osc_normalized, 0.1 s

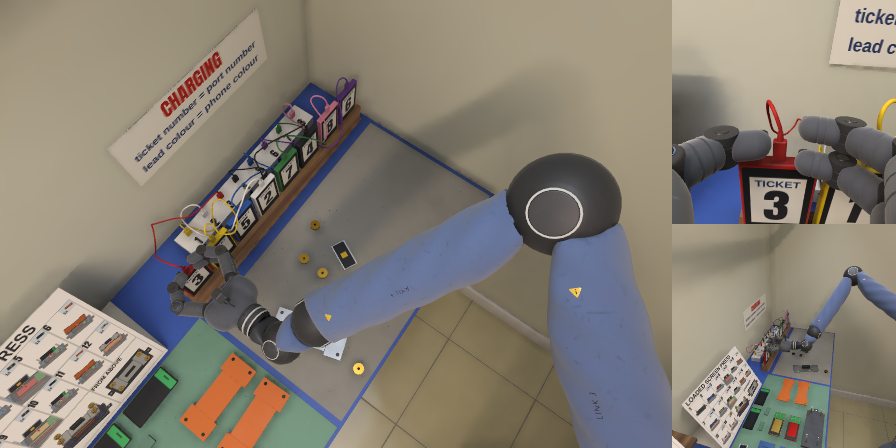R 677 -897 1009, 67 -72 -18, -73 -68 0, 19, tips 0 -22 158, 15 20 160, -15 20 160. Base. Camera 427 -610 1880, -8 -35 -94, -98 19 1

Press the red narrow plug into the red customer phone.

[0.004, -0.004, 0.000, 0.000, 0.000, 0.000, 0.74, 0.000, 0.000, 0.000, 0.000, 0.000, 0.000, 0.000, 0.000, 0.000, 0.000, 0.000, 0.000]
